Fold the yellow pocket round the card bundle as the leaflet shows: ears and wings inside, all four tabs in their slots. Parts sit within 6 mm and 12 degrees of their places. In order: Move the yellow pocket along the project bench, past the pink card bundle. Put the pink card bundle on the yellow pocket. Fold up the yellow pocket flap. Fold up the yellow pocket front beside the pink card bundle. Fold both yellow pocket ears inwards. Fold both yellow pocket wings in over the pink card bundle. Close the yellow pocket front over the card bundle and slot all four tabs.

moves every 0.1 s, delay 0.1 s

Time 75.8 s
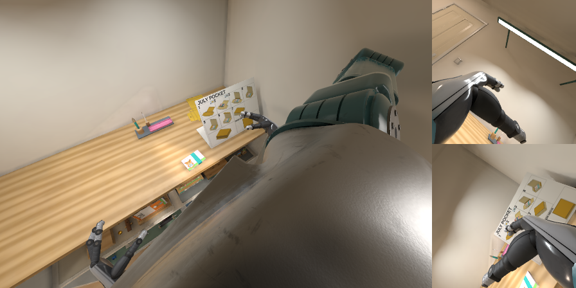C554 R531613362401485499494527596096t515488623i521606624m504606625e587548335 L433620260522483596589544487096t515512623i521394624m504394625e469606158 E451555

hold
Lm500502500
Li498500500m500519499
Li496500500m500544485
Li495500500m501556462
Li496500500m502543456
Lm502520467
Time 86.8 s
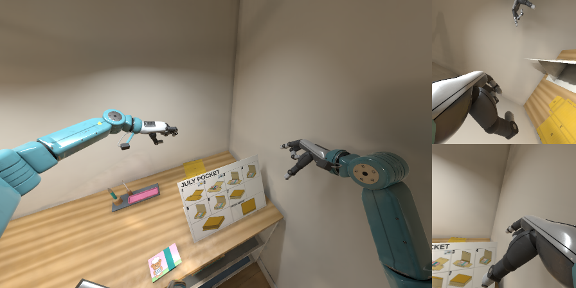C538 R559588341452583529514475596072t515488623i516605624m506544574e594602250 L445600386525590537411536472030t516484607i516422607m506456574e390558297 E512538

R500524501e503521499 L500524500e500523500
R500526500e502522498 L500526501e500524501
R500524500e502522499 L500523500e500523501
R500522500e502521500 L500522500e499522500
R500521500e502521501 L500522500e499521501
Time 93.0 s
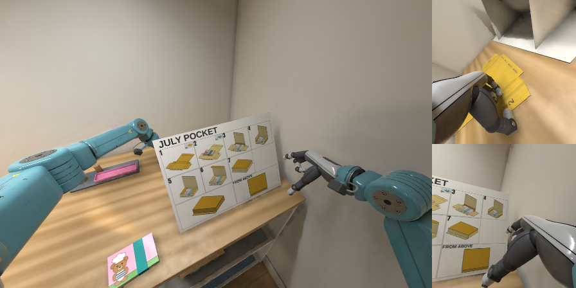C538 R556587326452583529514475596072t515488623i516605624m506544574e599602239 L444627376495600498406494467023t516479606i517427607m506457571e407563305 E512538

hold
hold
L501501500499500503500t500499500i500501500
L501501499498500507500t500497499i500504499m500500497
L502500499496500511500
L502498500495501514500i500502500m500500497
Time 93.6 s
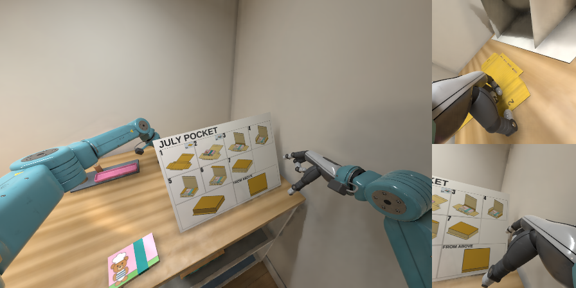C538 R556588326452583529514475596072t515488623i516605624m506544574e599602239 L444627376490599496406489467024t516480607i517426607m506456574e408563306 E512538

L502498501495501516500t500498499i500501500m500500497
L502498501495500517500t500499500m500500497
L503498501495500516500t501498500i500502501m500500497
L502499501495500514500m500500497
L502500501496500512500t500498500i500502501m500500497
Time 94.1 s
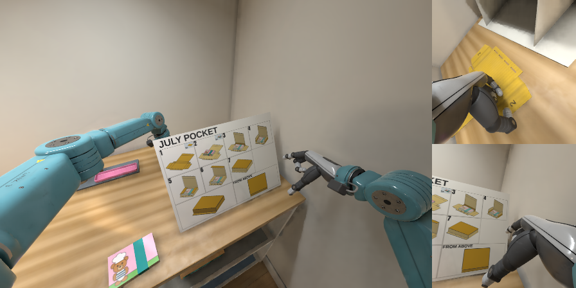C538 R556588326452583529514475596072t515488623i516605624m506544574e599602239 L445625376464592488413462470019t516477606i517430606m506456569e419558312 E512538

L501501500496500510500t500497500i500502500m500500497
L500502500498500507500i500502500m500499498
L499503500499500503500t500497500i500502500
Li500502500
L498503499t500501501i499498502m500500506
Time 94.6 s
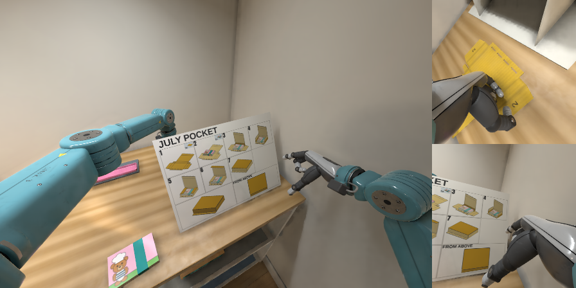C538 R555588326452583529514475596072t515488623i516605624m506544574e599602239 L445623376451586484419449472014t517473606i518433606m506456565e429556314 E512538

hold
Li499496502m500500506
L499503499500500499500t500503500i499494502m500501505
L496501498502500492500t499508500i498488501
L493499497505501484500t500502500i499493502m500500502
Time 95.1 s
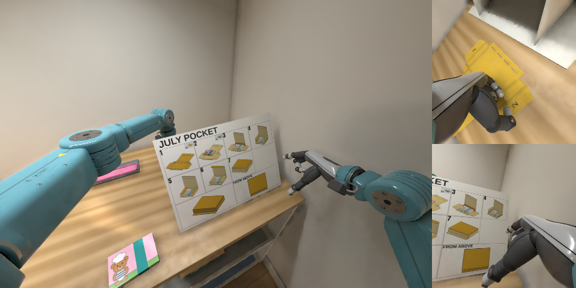C538 R556588326452583529514475596072t515488623i516605624m506544574e599602239 L445623376452586484419449472015t517474607i517433607m506456572e428556314 E512538

L492501497507501478500t500506500i499489500m500500501
L493504497508500474500t499506500
L495506498509499474500i500497499
L497506500508499476500i500501499
L498507500505500484500t500501500
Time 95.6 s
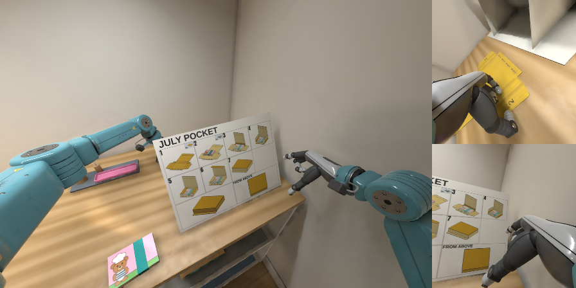C538 R556587326452583529514475596072t515488623i516605624m506544574e599602239 L443625375488599496406487468030t516483607i516420608m506457574e407561306 E512538

L499508500503500493500t501497500i500504500
L502505501501500498500t500498500i500502500m500500499
L504502501500500499500t500496499i500504499m500500497
Lt500496499i500504499
Lt501496499i501504499m500500497
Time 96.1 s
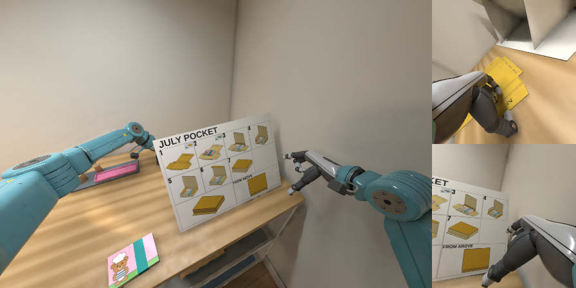C538 R556587326452583529514475596072t515488623i516605624m506544574e599602239 L444628376503600501405504468027t516482607i516424607m506457573e405566303 E512538

L500500500499500504500t501496500m500500497
L501500500498500508500t500502500i500501501m500500503
L501500501498500507500t500501500m500500503
L501500500t500499500i500502501m500500501
L500501500499500501500t500496499i500502500m500500497
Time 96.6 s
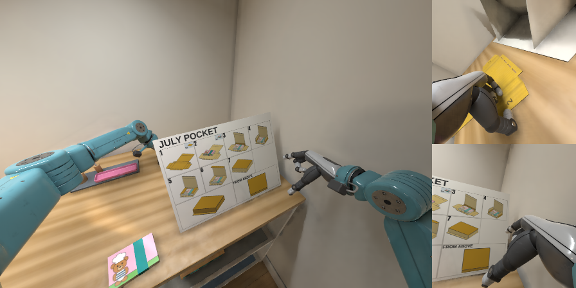C538 R556588326452583529514475596072t515488623i516605624m506544574e599602239 L444627376496600499405496468023t516480606i517429606m506457573e406564304 E512538

Li500502500
Lt501500500i499498501m500500502
Lm500500504
Lt500502501i499497502
hold
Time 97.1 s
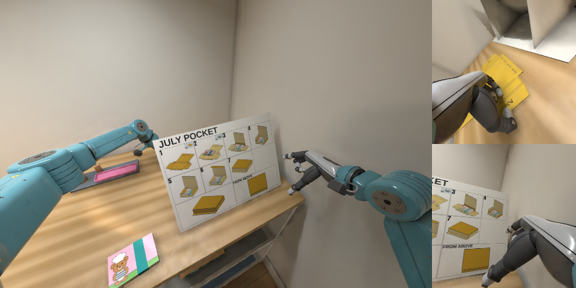C538 R556588326452583529514475596072t515488623i516605624m506544574e599602239 L444627376495600498405495468020t517477606i517429606m506457573e407564305 E512538

L500501500t499503500i499494502
L498498499t499506501i498489502
L497496499i498488502
L500497500501500497500i499491501
L503500501503500493500i500497500
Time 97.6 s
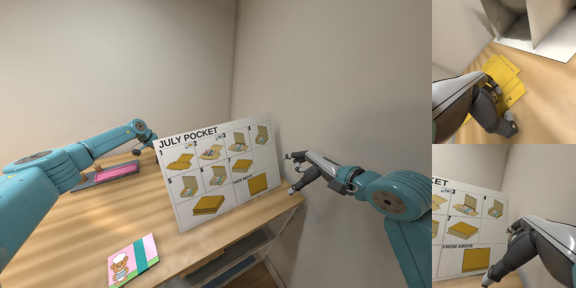C538 R556588326452583529514475596072t515488623i516605624m506544574e599602239 L444626375496600498405495468031t516483607i515419609m506457574e405563304 E512538

L502505501503500493500i500503499
L500509500501499495500i501504499
Li500504499
L500505500500500500500t500499500i500504500
L501505500t500498500i500504500m500500499
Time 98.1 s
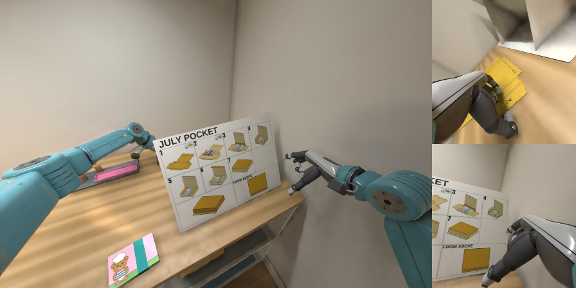C538 R556587326452583529514475596072t515488623i516605624m506544574e599602239 L445627376504600501406505467030t516484607i516421607m506457574e404566303 E512538

L502505500t500495499i501506499m500500497
L503505500t500491499i501509498
L503505500t501491498i501508498m500500497
L502504500500501499500t501491498i501507498m500500497
Lt502492498i501506498m500500497
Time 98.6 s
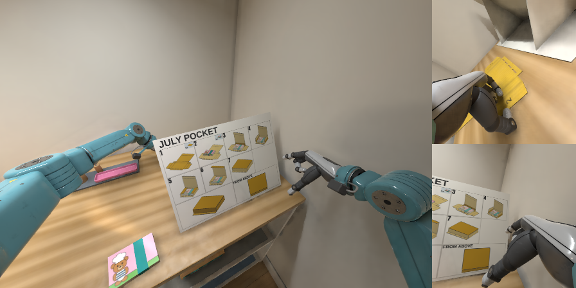C538 R556588326452583529514475596072t515488623i516605624m506544574e599602239 L446628376504600502406504467018t516477605i517431606m506457571e405566303 E512538

L502503500t502504501i499496502m500500504
L502502500499500501500t501507503
L501501499498500504500t500509503
L499502499498500507500t500504502i500498502
L500501500497500509500t500499500i500502501m500500499
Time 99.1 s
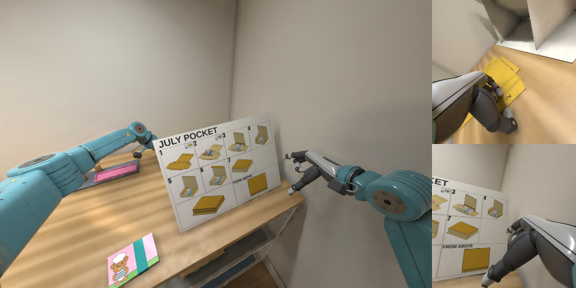C538 R556587326452583529514475596072t515488623i516605624m506544574e599602239 L446628376501600500405501468021t517479606i517430606m506457574e406566304 E512538

L500501500497500509500t500493499i501505500m500500497
L500502500498500507500t500490497i501508498
Lt500499500i500498501m500500501
Lt500503501i499495503
Li499492503
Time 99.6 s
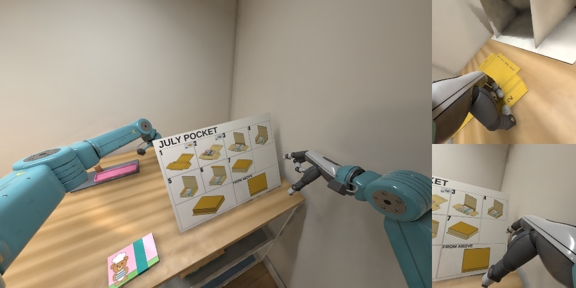C538 R556588326452583529514475596072t515488623i516605624m506544574e599602239 L446627376491600497406491468013t517473605i518435605m506457573e408563306 E512538

L500502500i498492504
hold
Li498493503
hold
L501498500502498500500
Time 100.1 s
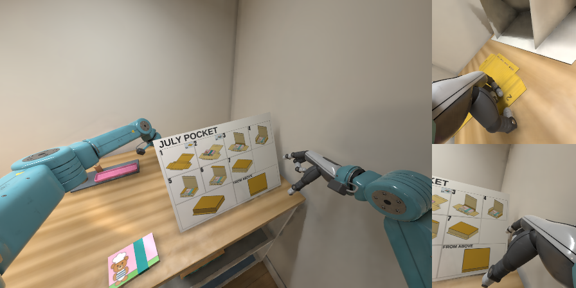C538 R556587326452583529514475596072t515488623i516605624m506544574e599602239 L446627376491600498406491468019t517477607i517430607m506457574e408563306 E512538

L502491500505497500500t500501500i499493503
L505486500509500500500t498507500i498489501
L511484500514505500500t498512507i499490506
L515489501517509501500t498515513i499489513
L517495503518511501500t499516516i500488515
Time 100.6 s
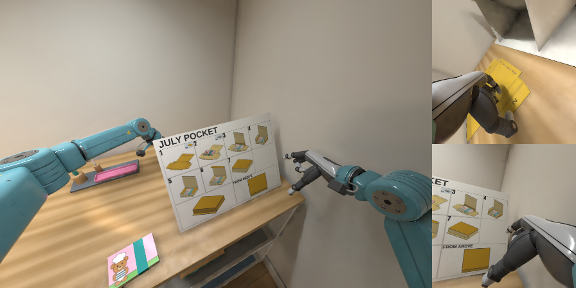C538 R556587326452583529514475596072t515488623i516605624m506544574e599602239 L449621377492599514405496469034t515485610i515416613m506457574e401561302 E512538

L516501504518511501500t499513511i501493510
L514506504517510502500t501510505i501497503
L511509503512506501500t502505502i500498501
L507511502i500498500
L501508499501500500500t500501500
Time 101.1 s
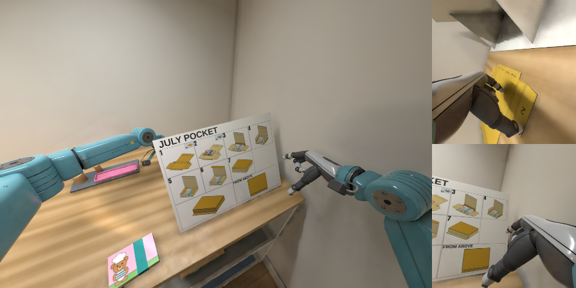C538 R556588326452583529514475596072t515488623i516605624m506544574e599602239 L456623380494591542401500484056t516502625i515405625m506457574e398564300 E512538

Rt500501500i500495501 L497505494
R498497501500501500500t500506501i500490501 L491505487499499501500
R496493502501502500500t500511501 L486504479499498501500
R492487504503504500500t500508501i500493500 L481504474499497501500i502502501
R489482505504505500500t500507500i500494500 L478504472499496500500
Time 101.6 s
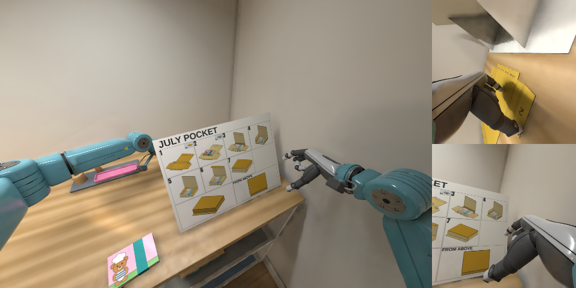C538 R554586327453583531516474595059t515496624i516596625m506544574e598602240 L453623374493590543402500482057t514501624i514402625m506457574e394563296 E512538

R488479505504505499500t500506500 L476504472498496500500i503503501
R488479506503506499500t500506501i500493501 L475504473498496501500i503504501
R489479506503506500500t500503500i500499500 L474504476499497501500
R489479506504506500500 L473504479499498501500t502502500i502505501
R488479506504506499500 L474504483i502505501
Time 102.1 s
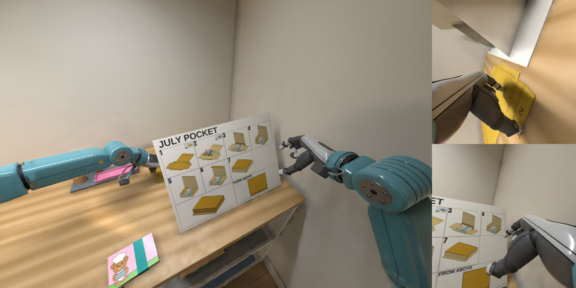C538 R549574330457580541526467591048t515503625i516589625m506544574e593600250 L441623361491590542403501476057t514502624i515402625m506457574e381559284 E512538

R488479506504505499500 L476504487498499501500t502502500
R488479506504505500500 L481504491i502505501
R488480506504506500500 L487504494t502501500
R488480506504506499500 L491498496i502505501
R488479506504506499500 L493489497i502506501
